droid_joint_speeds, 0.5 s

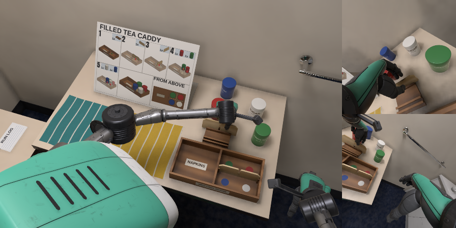R joints 15 130 -19 131 87 -29 47, 429 -343 196, 0 0 -100, 100 0 0, 96, tips 15 -12 123, 21 106 124, 4 106 125, -13 107 122, -28 104 102. L joints 82 1 -80 58 39 -77 73, 637 -50 77, -3 -1 -100, -97 -23 3, 24, tips 15 -28 124, 23 -66 126, 6 -66 126, -10 -40 66, -21 -39 60. Torso joints 245. Base. Camera -27 -194 1072, 49 29 -82, 51 -86 0

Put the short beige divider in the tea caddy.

[0.01, 0.00, 0.00, 0.00, 0.02, 0.00, -0.01, 0.00, 0.000, 0.000, 0.000, 0.000, 0.000, 0.000, 0.000, 0.000, 0.000, 0.000, 0.000, 0.000, 0.000, 0.000, 0.000, -0.01, -0.06, -0.05, -0.18, 0.10, 0.10, -0.06, 0.75, 0.000, 0.000, 0.000, 0.000, 0.000, 0.000, 0.000, 0.000, 0.000, 0.000, 0.000, 0.000, 0.000, 0.000, 0.000, -0.002, 0.000, 0.000, 0.000]
